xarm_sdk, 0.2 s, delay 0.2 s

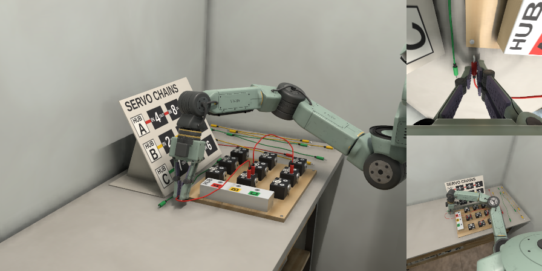R 730 323 40, -1 30 -95, -100 -5 -1, 10. Base. Camera 175 1448 604, 38 -87 -30, -91 -41 3
arm.set_servo_cartesian([729.9, 323.0, 40.0, -179.5, 17.5, -87.1])
arm.set_gripper_position(71)
base.move(0.0, 0.0, 0.0)

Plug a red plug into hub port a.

arm.set_servo_cartesian([730.0, 317.3, 28.7, -179.8, 17.9, -90.1])
arm.set_gripper_position(52)
base.move(-0.1, -0.1, 0.0)
